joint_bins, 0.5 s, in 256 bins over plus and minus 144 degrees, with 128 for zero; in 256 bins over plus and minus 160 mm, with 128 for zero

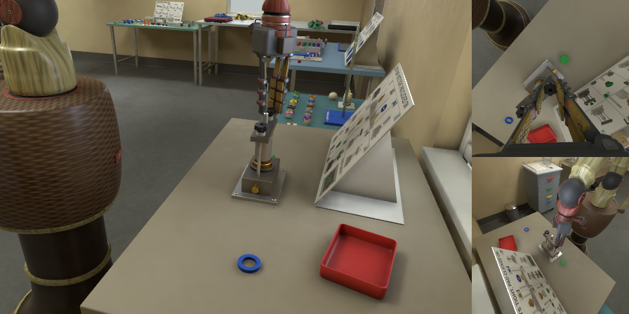R joints 9 18 26 90 0 46 48, 607 -88 995, 0 0 -100, 84 54 0, 27. Torso joints 255. Base. Camera 495 -913 1263, 4 89 -44, 100 -3 3

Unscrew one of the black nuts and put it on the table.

128 128 128 128 128 128 71 36 128 128 128 128
